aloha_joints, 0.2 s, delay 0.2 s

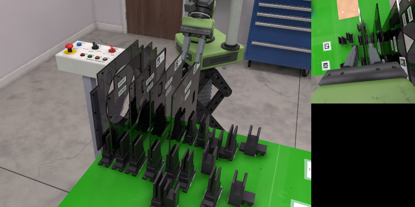R joints -67 39 -15 65 -2 41 -166, 355 518 398, 41 42 -81, 72 -69 0, 34. Torso joints 300. Camera 790 1294 832, -31 -76 -57, -93 38 0
[-1.176, 0.678, -0.255, 1.135, -0.037, 0.723, -2.889, 0.36, 0.300]

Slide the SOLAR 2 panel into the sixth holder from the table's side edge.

[-1.162, 0.743, -0.303, 1.022, -0.107, 0.774, -2.830, 0.36, 0.299]
